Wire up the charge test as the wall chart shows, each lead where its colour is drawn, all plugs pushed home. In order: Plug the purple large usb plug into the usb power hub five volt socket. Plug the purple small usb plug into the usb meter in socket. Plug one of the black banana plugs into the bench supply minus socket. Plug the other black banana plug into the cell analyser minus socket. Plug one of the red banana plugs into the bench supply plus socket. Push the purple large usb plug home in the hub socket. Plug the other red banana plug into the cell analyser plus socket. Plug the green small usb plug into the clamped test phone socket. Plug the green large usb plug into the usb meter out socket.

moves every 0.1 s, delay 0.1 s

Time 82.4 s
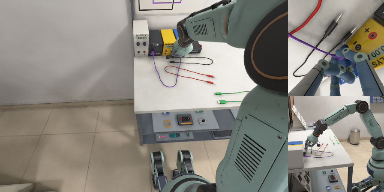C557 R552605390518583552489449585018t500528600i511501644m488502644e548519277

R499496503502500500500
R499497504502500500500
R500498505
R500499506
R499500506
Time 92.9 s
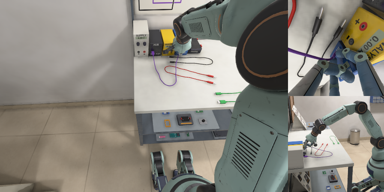C557 R552603393522582552505446584010t500528601i506502642m495500641e547520279

hold
Rt500500498i490498494
Ri511507505m489509506
hold
Ri513509506
Rt500500501i514511506
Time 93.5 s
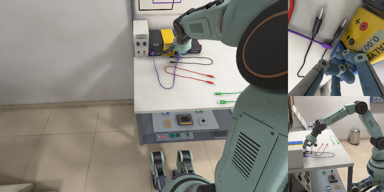C557 R552603393522582552505446584018t500528600i509504644m488506645e547520279

Ri513513505
Rt500500502i512514505
Ri510515504
Rt500500502i509517503
Ri507517502
Ri506517502
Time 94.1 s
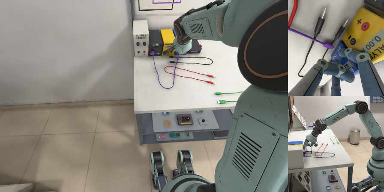C557 R552603392522583552504446584025t500528603i513507646m484509647e547520279

Ri507518502
hold
R499499504500501500500i508519503
Ri510519504
Ri511520505
R499498502499501503500
R498497497498501507500i512519505
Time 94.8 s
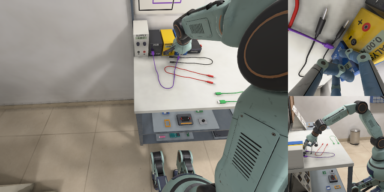C557 R552604391521583551505447584027t500528603i515510647m484509647e547520279

R498497494497501511500i511516503
R500497491496501512500i510511501
R501498493496501510500i506501499
R500499496i501494498
hold
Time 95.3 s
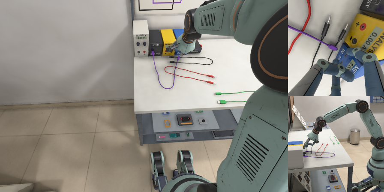C557 R552602387508588547514453587036t500528603i525519648m484509647e549518276

hold
hold
R500502500497502500500t500477520i498497488m497502486
R499504500493503501500t500455528
R499505501492504502500t500460522i497497488
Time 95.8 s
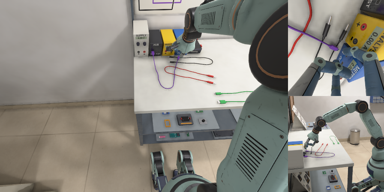C557 R552603387508590542517457589017t500507621i521512639m484509636e549519278

R499505500493504502500t500473512i498499494
R499502499495502501500t500488504
R500501500498501500500t500493503
Rt500496502
R500500500t500498501
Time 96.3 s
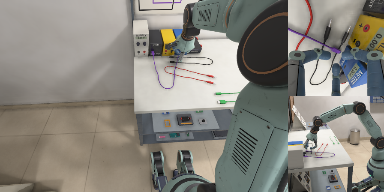C557 R551605387508593535521464591028t500478633i519511633m481511633e549522282

Rt500500499
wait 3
Rt500509506
Rt500512503
Rt500518494
Rt500520489
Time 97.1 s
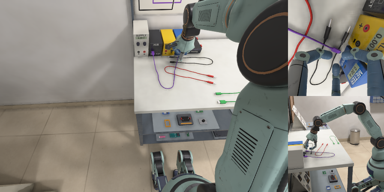C557 R551605387508593535521464591022t500488636i519511633m481511633e549522282

Rt500519488
Rt500518486
Rt500516485
Rt500515483
Rt500513484
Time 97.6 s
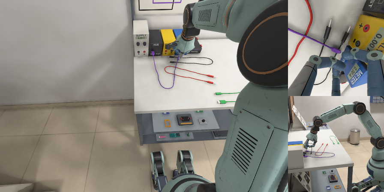C557 R551605387508593535521464591024t500517614i519511633m481511633e549522282

hold
hold
R500506500500502500500t500501497
R499512500500504500500
R498516499500504500500
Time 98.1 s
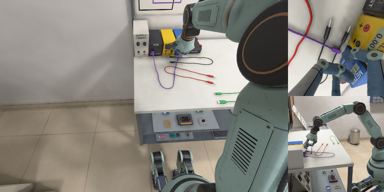C557 R551606387509593535523464590031t500527600i519511633m481511633e549522282

R498516499500504500500t500501501
R499513500
R500509500t500501502
R500505500
Rt500500501
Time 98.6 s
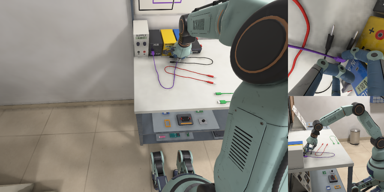C557 R551613387510593534527464589032t500528602i519511633m481511633e548524284

hold
hold
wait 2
R500499499
R499498499
hold
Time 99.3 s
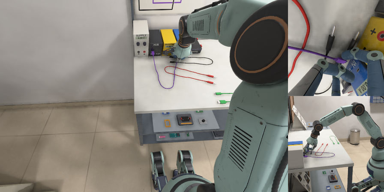C557 R551613387510593534527464589032t500528602i519511633m481511633e548523284

hold
hold
Ri496497501m504498501
R500500499i494496498m506496498
Ri492495495m508495495
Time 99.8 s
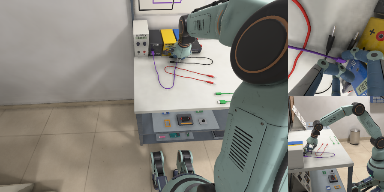C557 R551613386510593534527464589030t500528602i517510633m483510633e548523284

R500500500i492495494m508495494
Ri493496494m508496494
Ri492497494m508497494
Rt500499498
Rm508499495
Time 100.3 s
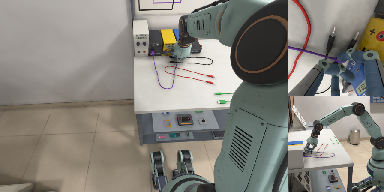C557 R551613386510593534527464589022t500528602i513505629m487505629e548523284

Ri492499495
Rt500500498
hold
hold
R500496500
R500491500
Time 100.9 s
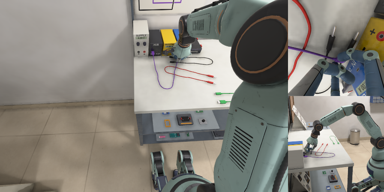C557 R551613386510593534527464589021t500528599i513505629m487505629e548523284

R500489500
R500491500
R500495500
hold
hold
